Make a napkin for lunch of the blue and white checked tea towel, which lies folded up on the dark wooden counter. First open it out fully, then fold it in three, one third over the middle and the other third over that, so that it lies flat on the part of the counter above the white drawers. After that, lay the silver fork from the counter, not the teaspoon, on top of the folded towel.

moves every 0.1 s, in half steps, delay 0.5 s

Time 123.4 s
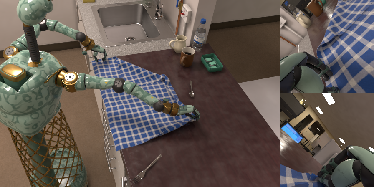C546 R584785481565576495575434494000t511534603i518538604m503541604e486757500 L455792595502600501406502467022t513478604i518443605m504443605e378736596

hold
hold
hold
hold
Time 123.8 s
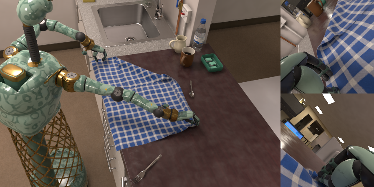C546 R584790480566575495575434493000t511534603i518538604m503541604e485762497 L455792595502600501406502467022t513478604i518443605m504443605e378736596

R490496501
R490492501t505526487i497483489m502492495
R489474503t502507497i500502499m501504499
R488456505t501499501i500507501m500505501
R483450506499496502500t500487502i499517501m499513501
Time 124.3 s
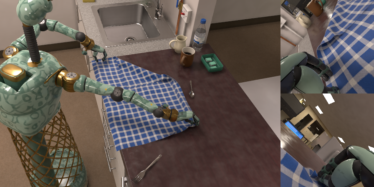C546 R584790480566575495575434493000t511534603i518538604m503541604e485762497 L455792595501600501406502467022t513478604i518443605m504443605e378736596

R474456510497492505500t501476501i499523499m498518500
R459466520496484511500i499521499
R447472530496478516500t500489500i500510500m499510500 Lt499500500
R441476531496476519500t500498500e493462537
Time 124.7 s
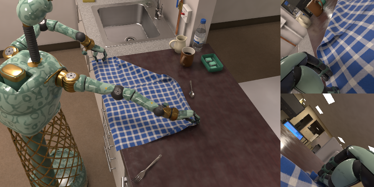C546 R584785480565575495575434493000t512535603i519544605m505546605e486757499 L455792595501600501406502467022t513478604i518443605m504443605e378736596

R442480534498474520500 Lt499501500
R442480534497472521500i500498500
R442480534495472520500t500501500i500499500
R444480535495472520500
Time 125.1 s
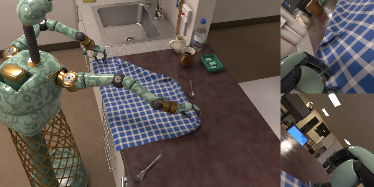C546 R576777484559580500580441504038t513513604i518566605m503563605e486744508 L455792595501600501406502467022t513478604i518443605m504443605e378736596

R444480535497472521500
R444480535497472521500
R450482532495474520500
R469492519497484514500 Lt500500501
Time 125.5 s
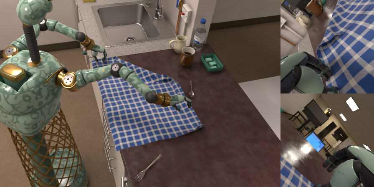C546 R564772492546588508586453522037t513514604i518564605m503564605e483736514 L455792595501600501406501467022t512478604i518443605m504443605e378736596

R487500507
hold
hold
Lt501501500
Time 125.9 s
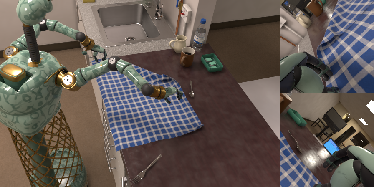C546 R552767499530594514585467540036t513515604i518564605m503564605e480730517 L455792595501600501406502467022t512478604i518443605m504443605e378736596

hold
R496500503
Lt501501499
hold
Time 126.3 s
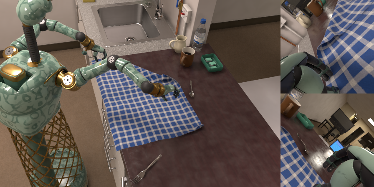C546 R551767500527595514585469543036t513515604i518564605m503564605e480730517 L455792595501600501406502467022t512478605i518443605m504443605e378736596

hold
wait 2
R482500511497490501500
R468504524496480503500
R458506534495472504500 Lt500499500
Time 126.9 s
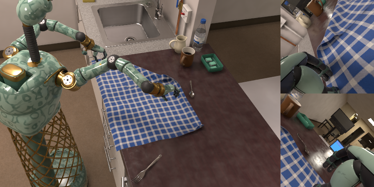C546 R551768501527595514585469543036t513515604i518564605m503564605e480730518 L455792595501600501406502467022t513479604i518443605m504443605e378736596

R452506542493466505500
R451508543492464507500
R449508542493464508500
R449508542493464508500
R448508544492464507500
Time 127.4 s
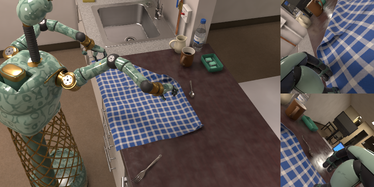C546 R547768504525596515581471552036t513515604i518564605m503564605e479729520 L455792595501600501406502467023t513479604i518443605m504443605e378736596

R448508544492464507500
R448510544493464508500
R448510544493464508500
R449508542493464508500e487496520
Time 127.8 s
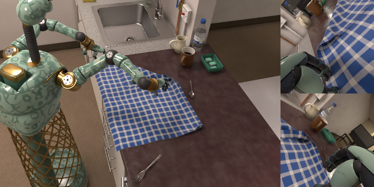C546 R537770514517598515565478573036t513515604i518564605m503564605e476727525 L455792595501600501406502467022t513478604i518443605m504443605e378736596

R452510542493464505500e484490516 Lt499500501
R452514540493464505500e483488514
R452518537494464503500e486496517
R454520536495464502500e488504521
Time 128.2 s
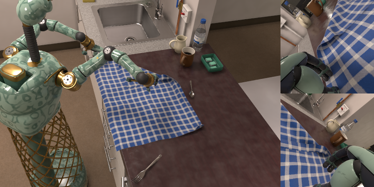C546 R526772524509599512543486589036t513515604i518564605m503564605e473727532 L455792595501600501406502467022t513478604i518443605m504443605e378736596

R455522535495464502500e487500515
R455522535493464501500e487500515
R458522534494464499500
R460522530496466500500
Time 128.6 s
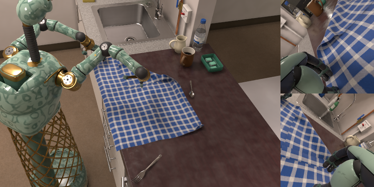C546 R515775534502600508518492598036t513515604i518564605m503564605e468724536 L455792595501600501406502467022t513478605i518443605m504443605e378736596

R466518524497472501500 Lt500501499
R474512518497480501500
R486506508
R495500502500498500500 Lt500501500
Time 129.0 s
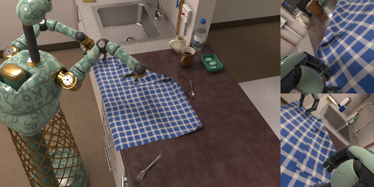C546 R506780542501600503490497599036t513515604i518564605m503564605e464724541 L455792595501600501406501467021t513477605i518443605m504443605e378736596

hold
hold
R497500498
hold
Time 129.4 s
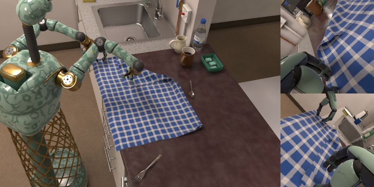C546 R500784547500600500471500596036t513515604i518564605m503564605e462725544 L455792595501600501406501467022t513478604i518443605m504443605e378736596

R497500498
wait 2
Re505494491 Lt500500501
R495500497e504474472
R495498497e505466459
Re508468454
R498498499e509470452
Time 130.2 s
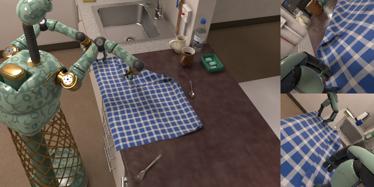C546 R500784547500600500471500596036t513515604i518564605m503564605e462725544 L455792595501600501406502467022t513478604i518443605m504443605e378736596

Rt500499500i500501500m500501500e510476453
R498500499500508500500e503486470
R496500500500518500500e496494491
R496500500500526500500
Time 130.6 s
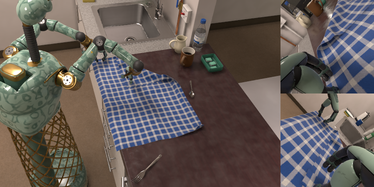C546 R500784546500600500471500596036t513515604i518564605m503564605e462718536 L455792595501600501406502467022t513478605i518443605m504443605e378736596

R497500501501532498500 Lt501501499
R497500501501534498500
R497500501500534500500
R498502499500534500500
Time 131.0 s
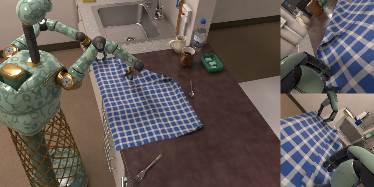C546 R500784546500600500475500597037t513514604i518564605m503565605e462713529 L455792595501600501406502467022t512478605i518443605m504443605e378736596

R498502499501534498500
R496502500501534498500
R496500500500536500500
R497500501500534500500
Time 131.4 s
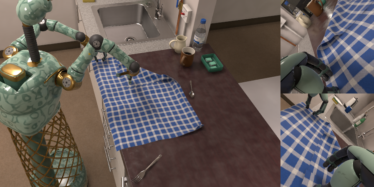C546 R500784547500600501500499600038t513514604i518565605m503565605e458711530 L455792595501600501406501467022t513478604i518443605m504443605e378736596

R497502501501534498500 Lt500499500
R498502499501534498500
R498502499500534500500
R497502501502534501500
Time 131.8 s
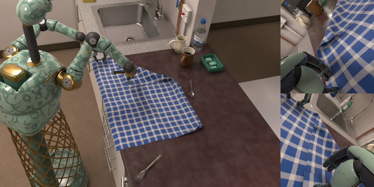C546 R500785547501600501526499596038t513514604i518565605m503565605e453709533 L455792595501600501406502467022t513479604i518443605m504443605e378736596

R497500501503534499500
R497500501501534498500
R497502501501534498500e480502512
R497502501500534500500
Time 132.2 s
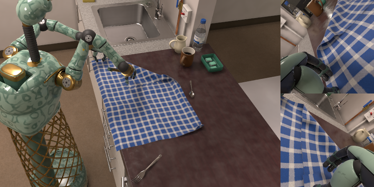C546 R501785547501600501551499586038t513514604i518565605m503565605e448709536 L455792595501600501406502467022t513478604i518443605m504443605e378736596

R498502499500534500500
R497502501501534498500
R497500501501534498500e483502509
R496500500500530500500e493494496
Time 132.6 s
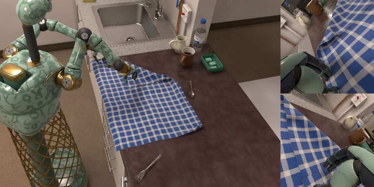C546 R501786548502600501572498569038t513514604i518565605m503565605e443709539 L455792595501600501406502467022t513478604i518443605m504443605e378736596

R497502498500524500500
R498502499500514500500
hold
hold
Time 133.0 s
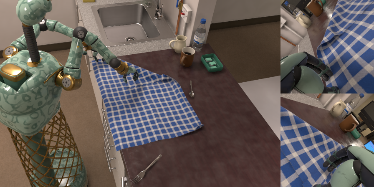C546 R501786548503600501588497548038t513514604i518565605m503565605e437710542 L455792595501600501406502467022t513478604i518443605m504443605e378736596

hold
R497512498
R497526498
R497528498
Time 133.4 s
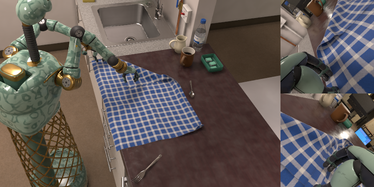C546 R501787548502600501594498534038t513514604i518565605m503565605e436710542 L455792595501600501406502467022t513478604i518443605m504443605e378736596

R497522498e515516515
R497512498e511508504
Lt499500501
hold
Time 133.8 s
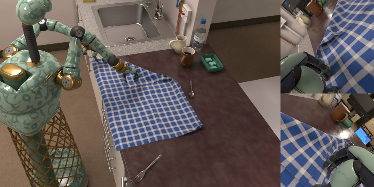C546 R501788548502600501594498534038t513514604i518565605m503565605e437712544 L455792595502600501406502467022t513478604i518443605m504443605e378736596

hold
hold
Rt500504500i500496500m500496500
Ri500495500m500495500
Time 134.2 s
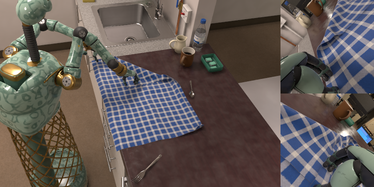C546 R501792548503600501594497534038t513514604i518565605m503565605e439713546 L455792595502600501406502467021t513478604i518443605m504443605e378736596

Rt500505500 Lt500501499
Ri500495500m500495500
Rt500504500i500495500m500495500
Rt500504500i500495500
Ri500494500m500495500
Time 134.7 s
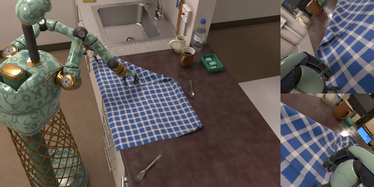C546 R501792548503600501594497534034t513516604i518563605m503563605e439713546 L455792595501600501406502467021t513478605i518443605m504443605e378736596

Rt500504500i500494500m500495500
Rt500504500i500494500m500495500
Rt500505500i500493499m500495500
Rt500505500i500492499m500494500
